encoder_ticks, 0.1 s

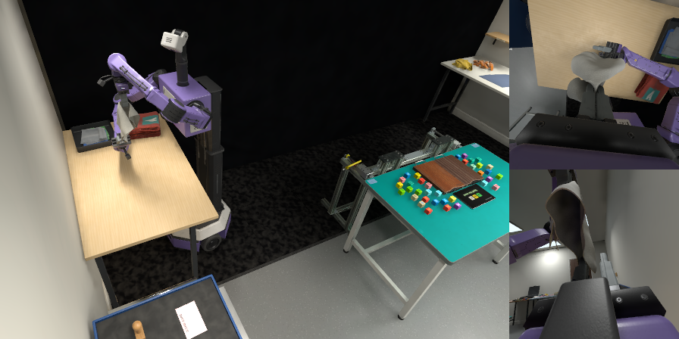R joints 60 26 85 91 73 -73 -149, 455 89 1126, 10 70 71, 99 -16 1, 24. L joints 129 31 94 91 68 145 2, 408 97 1325, 0 0 -100, -14 -99 0, 6. Torso joints 809. Base. Camera 795 1629 2219, -48 -59 -65, -81 57 8
2728,2345,3016,3089,2883,1213,357,24,3515,2405,3119,3087,2822,3701,2072,6,809,0,0,2048

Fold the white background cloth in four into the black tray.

2728,2345,3016,3089,2883,1213,357,24,3515,2405,3119,3087,2821,3701,2072,0,809,0,0,2048
